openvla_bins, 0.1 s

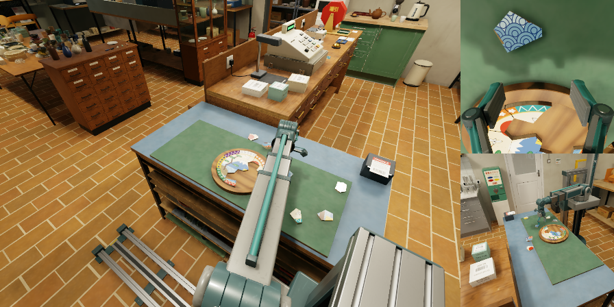R 224 72 995, -1 74 68, -17 67 -73, 77. Base. Camera 1601, 0 -74 -68

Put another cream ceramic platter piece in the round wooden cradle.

136 131 133 128 127 127 205 128 128 128
